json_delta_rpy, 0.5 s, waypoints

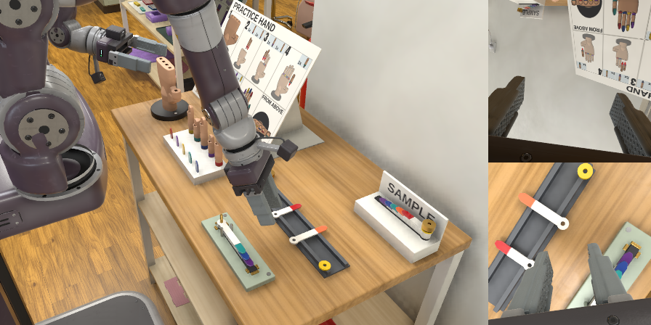R 392 -269 86, 26 -28 -92, -72 -69 0, 40. L 341 184 227, 74 -64 -18, 65 76 -3, 94. Base. Camera 44 -811 668, 38 71 -59, 88 -47 0

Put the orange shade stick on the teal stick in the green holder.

{"right": {"position": {"x": 62.4, "y": -22.4, "z": -2.8}, "rotation": {"roll": -0.2, "pitch": 0.0, "yaw": 34.3}}, "left": {"position": {"x": 0.3, "y": -0.2, "z": -0.1}, "rotation": {"roll": 0.1, "pitch": -0.1, "yaw": 0.0}}, "base": {"forward": -0.2, "left": 0.0, "turn_left": 0.0}}
